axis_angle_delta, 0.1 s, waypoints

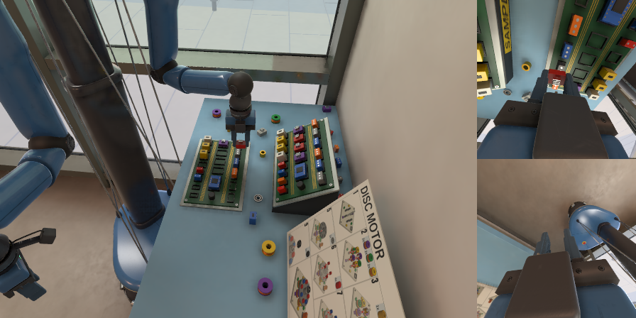R 323 -419 114, 0 0 -100, -100 1 0, 30. L 307 256 90, 0 1 -100, -74 -67 -1, 33. Base. Camera 817 -278 761, -49 50 -72, 72 70 0

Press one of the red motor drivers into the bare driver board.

right position: 0.0 0.1 0.0; rotation: 0.20 0.28 0.94 0.9
left position: -3.9 -2.2 -0.5; rotation: -0.10 -0.10 -0.99 2.6; gripper: 2.3
base: 0.0 0.0 0.0
